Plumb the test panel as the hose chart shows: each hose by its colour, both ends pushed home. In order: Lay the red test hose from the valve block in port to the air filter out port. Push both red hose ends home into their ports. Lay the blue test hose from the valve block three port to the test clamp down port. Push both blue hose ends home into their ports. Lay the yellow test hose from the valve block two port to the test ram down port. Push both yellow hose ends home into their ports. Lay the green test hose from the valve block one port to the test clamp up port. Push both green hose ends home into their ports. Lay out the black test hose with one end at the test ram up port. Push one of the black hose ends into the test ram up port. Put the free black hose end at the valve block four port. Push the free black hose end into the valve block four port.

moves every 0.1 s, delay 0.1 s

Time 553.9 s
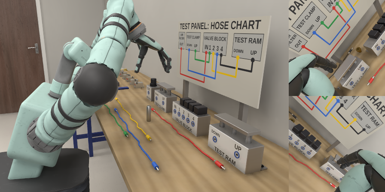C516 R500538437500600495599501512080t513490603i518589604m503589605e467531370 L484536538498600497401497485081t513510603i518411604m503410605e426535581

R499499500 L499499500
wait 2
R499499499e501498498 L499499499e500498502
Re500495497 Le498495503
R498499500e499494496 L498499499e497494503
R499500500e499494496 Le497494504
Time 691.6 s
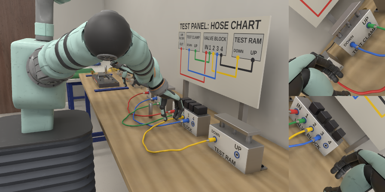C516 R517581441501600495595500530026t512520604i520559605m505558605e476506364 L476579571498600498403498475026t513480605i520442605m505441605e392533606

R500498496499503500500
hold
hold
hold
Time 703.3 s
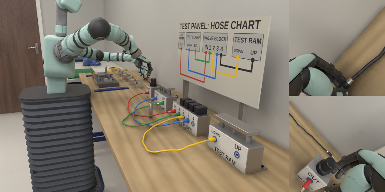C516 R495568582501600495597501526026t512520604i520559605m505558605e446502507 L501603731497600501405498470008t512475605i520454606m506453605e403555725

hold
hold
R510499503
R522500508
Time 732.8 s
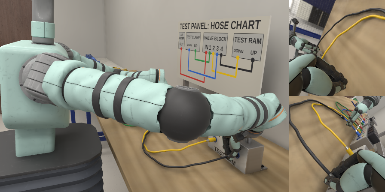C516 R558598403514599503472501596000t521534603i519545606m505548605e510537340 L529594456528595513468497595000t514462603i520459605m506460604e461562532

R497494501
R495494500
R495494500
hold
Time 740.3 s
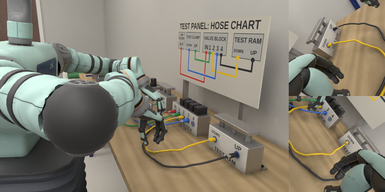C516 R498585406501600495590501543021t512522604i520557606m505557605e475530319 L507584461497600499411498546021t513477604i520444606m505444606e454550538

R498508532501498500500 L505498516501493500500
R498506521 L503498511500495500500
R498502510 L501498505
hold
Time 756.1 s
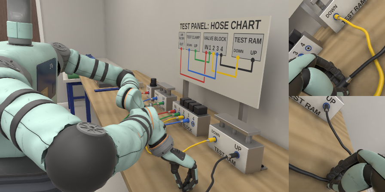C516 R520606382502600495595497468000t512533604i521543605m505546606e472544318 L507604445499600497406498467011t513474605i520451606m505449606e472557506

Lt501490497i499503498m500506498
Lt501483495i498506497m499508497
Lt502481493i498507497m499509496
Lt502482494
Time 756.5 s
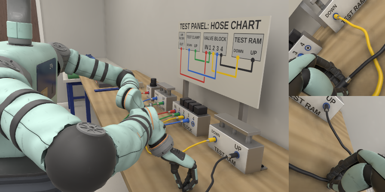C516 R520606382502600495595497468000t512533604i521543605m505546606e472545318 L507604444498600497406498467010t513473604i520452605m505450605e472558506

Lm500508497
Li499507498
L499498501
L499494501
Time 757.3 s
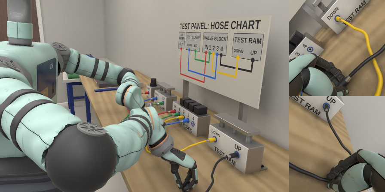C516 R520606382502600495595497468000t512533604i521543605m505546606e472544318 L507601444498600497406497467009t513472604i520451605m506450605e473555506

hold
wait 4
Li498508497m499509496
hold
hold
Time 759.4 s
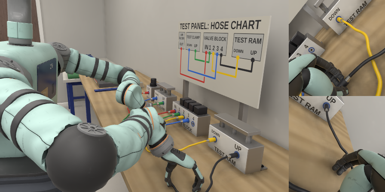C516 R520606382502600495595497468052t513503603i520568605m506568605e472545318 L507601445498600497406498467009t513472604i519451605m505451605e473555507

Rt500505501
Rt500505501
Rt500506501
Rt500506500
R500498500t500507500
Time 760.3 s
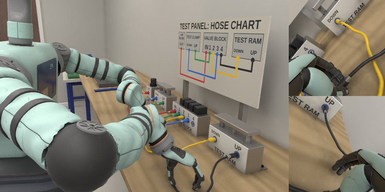C516 R520604382502600495595497468042t513513604i520568605m506568605e472544317 L508600445498600500404498473009t513472604i519451605m505451605e473555507

R499484500 L504491505506516500500
R499484501t500498500 L504491505507517501500
R499483501 L504491505506517501500
R500483500 L504491505506517500500
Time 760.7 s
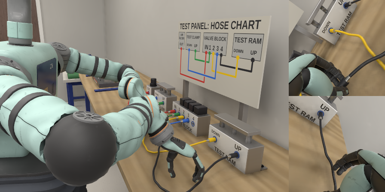C516 R520597382502600495595497468043t513512604i520568605m506568605e472540317 L511596447498599510400498498009t513472604i519451605m505451605e473553511

R500485501500499500500 L504492505506517500500
R499486501 L505493506505517500500
R499487501500498500500 L505494506504517499500t500484494
R501489502500497501500 L506496507503518499500
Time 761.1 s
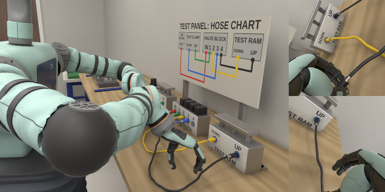C516 R520591382502600495595497469044t513511604i520568605m506568605e472536316 L514593448502598519403498525009t513472604i519451605m505451605e471550516

R501490503500497501500 L507497508502518498500
R501491503500496501500 L507497509502518498500
R502491503500496501500 L506497508502518498500
R502491503500496500500 L506497508502518498500
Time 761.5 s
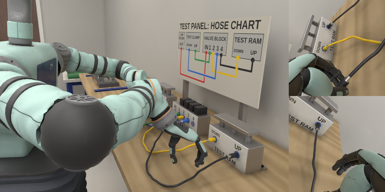C516 R521588383500600495597498474044t513511604i520568605m506568605e472534316 L518592451510597521414498551009t513472604i519451605m505451605e468549523

R501491503500496500500 L506497509502518498500
R501492502500496501500 L506498509502518498500
R501492502500496501500 L506498508502518498500
R501491503500497500500 L507498508502518498500
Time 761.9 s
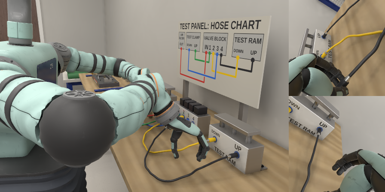C516 R522585384500600495598499480044t513511604i520568605m506568605e472533316 L522591453519596520431499573008t513472604i519451605m505451605e464548529

R502491503500497500500 L507498508502517498500
R502491502500496501500 L506498508502518498500
R501490502500495501500 L506498509502518498500
R502487504500491501500e499493499 L507501508501515499500
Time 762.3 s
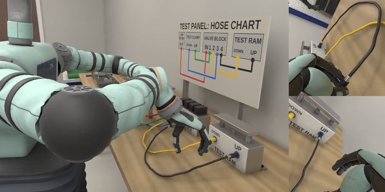C516 R523581385499600495599500486044t513511604i520568605m506568605e472531316 L525591455527595517454498589008t513472604i519451605m505451605e461545533

R504484505500488500500 L508504506501512501500
R504483505500486500500 L507505504500508502500
R503485504501487500500 L506505503499505501500
R501490502501492500500 L503503502t500484494m499509495
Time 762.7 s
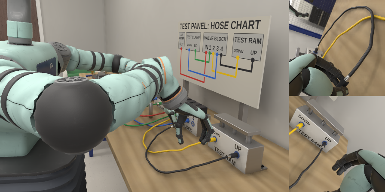C516 R525575387499600495600501505044t513511604i520568605m506568605e471528315 L529593457528595512469497595008t513472604i519451605m505451605e460544534

hold
hold
hold
hold
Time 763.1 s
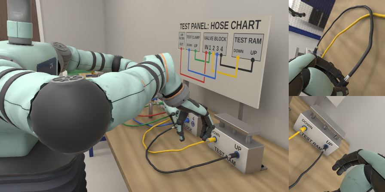C516 R525573387499600495600501510044t513511604i520568605m506568605e471528314 L530594457529595512470497595008t513472604i519451605m504451604e460544534

R499499501
hold
hold
R498499500 L500499500
L506500503501501501500
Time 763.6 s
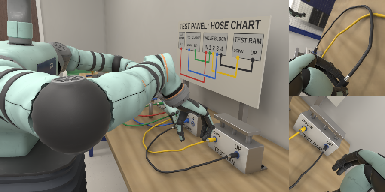C516 R525574388499600495600501509044t513511604i520568605m506568605e471528314 L530594457529595512470497595008t513472604i519451605m504451604e460544534

L513502506
L517502507500501500500
L517502507500502501500
L513499507499501504500
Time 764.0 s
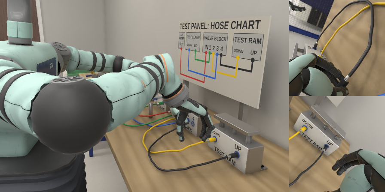C516 R525574388499600495600501509044t513511604i520568605m506568605e471528314 L536595460527595512471496596008t513472604i519451605m504451604e462545532

L509496505498500507500
L505496501498500506500
L503499499498500505500
L501498500498500504500
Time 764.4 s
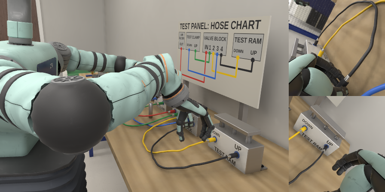C516 R525574388499600495600501509044t513511604i520568605m506568605e471528314 L540596461519598509473496596008t513472604i519451605m504451604e465545528

L501495502499500503500
L501496502499500504500
L501498501499500504500
hold
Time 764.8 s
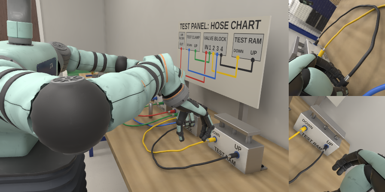C516 R525574387499600495600501509044t513511604i520568605m506568605e471528314 L540595461512599507473497596008t513472604i519451605m504451604e466544526

hold
hold
Lt499484494m500509496
L500498500499500502500
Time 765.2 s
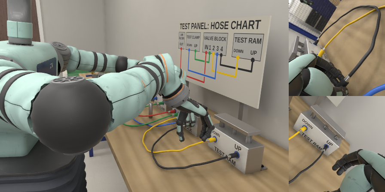C516 R525574387499600495600501509044t513511604i520568605m506568605e471528314 L541595461511599507473496596008t512472604i519451605m504451605e467544526

L501498500498500504500
L502497501498500504500
L502496502499500503500
L502496503500500502500
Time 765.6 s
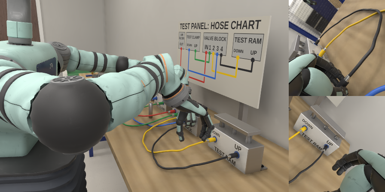C516 R525574387499600495600501509044t513511604i520568605m506568605e471528314 L541595461506600505473497596008t512472604i519451605m505451605e468545524

L502498504
L502500503500499501500
L503501502
hold
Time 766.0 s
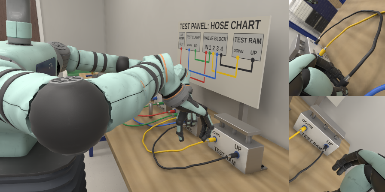C516 R525574387500600495600501509044t513511604i520568605m506568605e471528314 L542595462504600504473497596008t512472604i520451605m505451605e468544523

L501498501
hold
hold
hold
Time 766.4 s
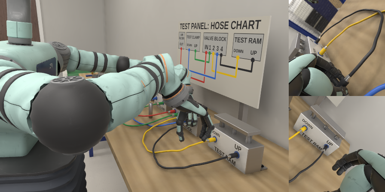C516 R525574387499600495600501509044t513511604i520568605m506568605e471528314 L542595462504600505473497596008t512472604i520451605m505451605e469544523

L499499501t499492498i500504499m500505498
L497499500500500499500t500499500i500500501m500501500
L494499499t500501500i500499500m500499500
L490500498500499498500t500501500i500498500m500498500
L487500496500498498500t501502499i500498499m500498499
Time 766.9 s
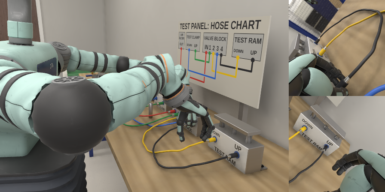C516 R525574388499600495600501509044t513511604i520568605m506568605e471528314 L541595462505600505472497596012t512474605i520450606m505449605e468544524

L488499496500498498500t501502500i500497500m500497500
L493499498t500504500i500496500m500496500
L497499499t500502500i500496500
hold
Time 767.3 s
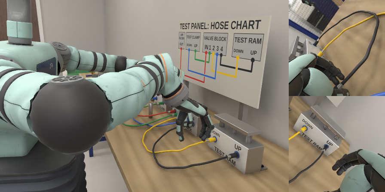C516 R525574388500600495600501509044t513511604i520568605m506568605e471528314 L538595460507600505470497595018t512477604i520446606m505446605e466544527

hold
Lt500497500i500503500m501502500
Lt500495500i500505500m501504500
Li500505500m500504500
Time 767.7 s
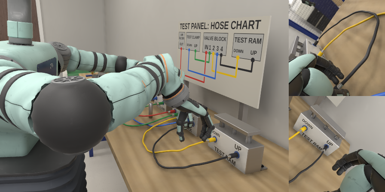C516 R525574388499600495600501509044t513511604i520568605m506568605e471528314 L538596460507600505470498595017t512476604i520446605m505446605e466545527

L499498499t500496500i500506500m500505500
Lt500497500i500506500m500505500
Lt500497500i500506500m500505500
Lt500501500i500506500m500499500
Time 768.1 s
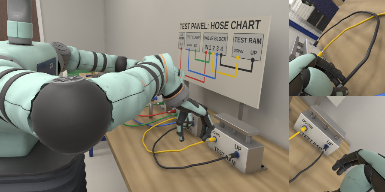C516 R525574388499600495600501509044t513511604i520568605m506568605e471528314 L538595460507600505470498595008t513472604i520453606m506451606e466544527

Lt501496499i499502499m500502499
Lt502485495i498507496m499508496
Lt503476490i497511494m499513494
Lt503475490i497512494m499513494
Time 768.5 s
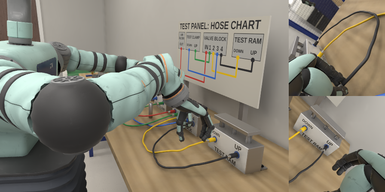C516 R525574388499600495600501509044t513511604i520568605m506568605e471528314 L538595460507600505470498595004t513470604i519456606m505452605e466544527

L500498501
L502498502i498511495
L506498503t503478490
L509499504
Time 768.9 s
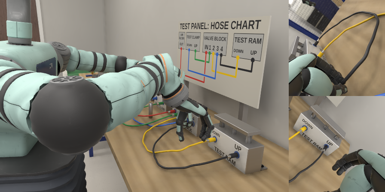C516 R524574387500600495600501509044t513511604i520568605m506568605e471528314 L538595460507600505470498595002t513468604i518456605m505452605e466545526

L511499505
L513498505
L513496505
L512495506
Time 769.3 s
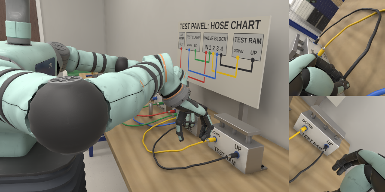C516 R524574387500600495600501509044t513511604i520568605m506568605e471528314 L541596461506600505471497596000t522466603i519457605m505454605e467546524

L513494506
L514494507
L514495507
L510495505
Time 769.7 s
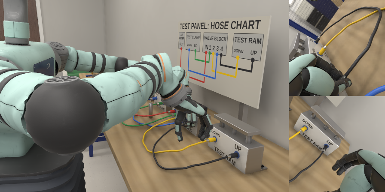C516 R524573387500600495600501509044t513511604i520568605m506568605e471528315 L542596461506600505471497596000t528466602i520454606m505453605e468546522

L503495503
L497495501
L494495500
L493495499
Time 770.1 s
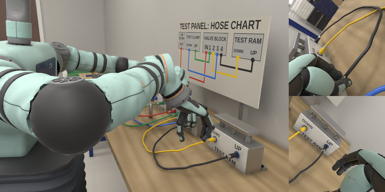C516 R525574387499600495600501509044t513511604i520568605m506568605e471528315 L542596461507600505471497596000t526466603i519455606m505454605e468546524

L494494499
L496494499500500500500
hold
hold
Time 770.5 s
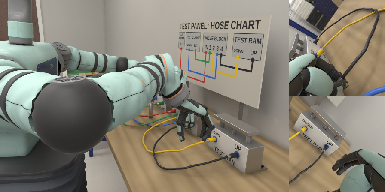C516 R525574388499600495600501509044t513511604i520568605m506568605e471528314 L540596461507600505470497595000t520464602i519457605m505454605e467545525

L498498500
hold
L499497500
hold
L499498500
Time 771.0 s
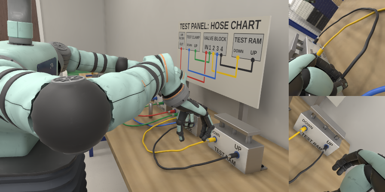C516 R525574388499600495600501509044t513511604i520568605m506568605e471528314 L540597461507600505470497595000t519463602i519457605m505455605e467546525

Lm499510494
hold
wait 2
Lt497487494i499508496m501508495
Lt496499499i500498499m501499498
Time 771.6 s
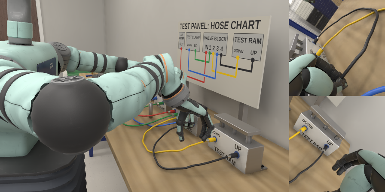C516 R525574388499600495600501509044t513511604i520568605m506568605e471528314 L540597461507600505471497596000t518463602i519457605m504455605e467546525

Lt495512502i501488501m501490500
Lt494516502i501487501m500488501
L499498500t494516502i500489501m500489501
Lt496510501i500494500m500495501
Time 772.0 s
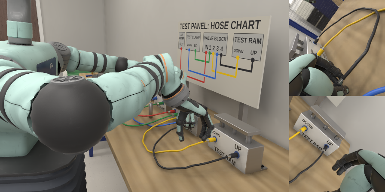C516 R525574388499600495600501509044t513511604i520568605m506568605e471528314 L540596461507600505470497595016t514474604i520446605m505445605e467546525

Lt499503500
hold
L501497501500500502500t501499500
L505493502498500505500
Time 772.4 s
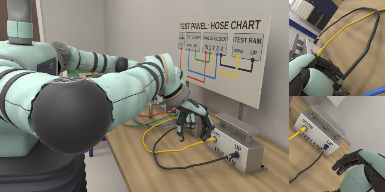C516 R525574388499600495600501509044t513511604i520568605m506568605e471528314 L540597461506600505470497595025t512480604i520442605m505442605e467546525

L507493501498500506500
L506495502498500505500t500499500
L503497502498500504500
hold
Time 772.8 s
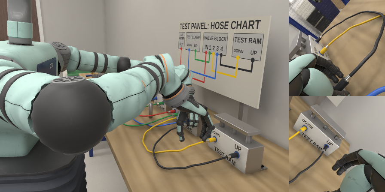C516 R525574387499600495600501509044t513511604i520568605m506568605e471528314 L543595462498600502471498596025t513479604i520442605m505442605e469545521

hold
L498499500501500499500t500497500i500503500m500504500
Lt500495500i500505500m500505500
L499498499m500506500
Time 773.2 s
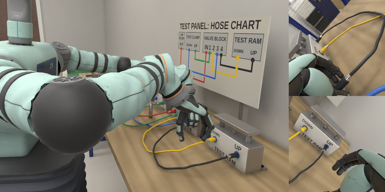C516 R525574388499600495600501509044t513511604i520568605m506568605e471528314 L543595462497600502471497596021t513478604i520444605m505444606e470545521

Lt500496500i500505500m500506500
Lt500496500i500505500m500506500
Lt500496500i500505500m500506500
Lt500501500i500505500m500501499
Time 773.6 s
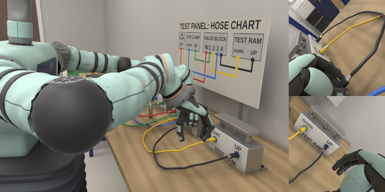C516 R525574388499600495600501509044t513511604i520568605m506568605e471528314 L543595462497600502471497596011t513474605i520450605m505450606e470545521

Lt500494498i499503499m500504498
L497499500t502481493i498508497m500509495
L496499500t504470486i497512494m499514492
L496498499t505469485i497514494m499515492
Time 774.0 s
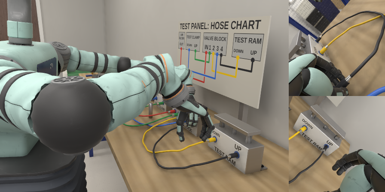C516 R525574387499600495600501509044t513511604i520568605m506568605e471528314 L543595462497600502471497596008t512473604i520452605m506452605e470545521

L495498499i498514494m499515492
L495497499
L495496499
hold
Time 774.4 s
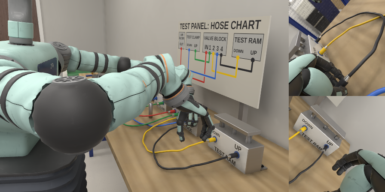C516 R525574388499600495600501509044t513511604i520568605m506568605e471528314 L542595462497600502471497596007t512471604i520452605m503452605e469545522

L496498499
hold
hold
hold
